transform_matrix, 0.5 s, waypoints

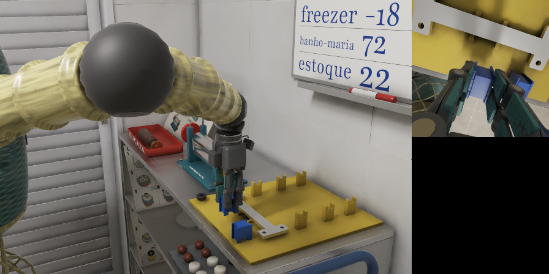R 609 -392 89, 0 0 -100, -9 -100 0, 28. Base. Camera 88 -1170 546, 48 82 -30, 86 -51 -2
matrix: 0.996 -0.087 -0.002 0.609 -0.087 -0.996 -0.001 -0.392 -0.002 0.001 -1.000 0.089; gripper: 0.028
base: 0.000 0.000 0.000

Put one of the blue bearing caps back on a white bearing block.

matrix: 0.995 -0.096 -0.004 0.666 -0.096 -0.995 -0.005 -0.236 -0.003 0.005 -1.000 0.188; gripper: 0.018
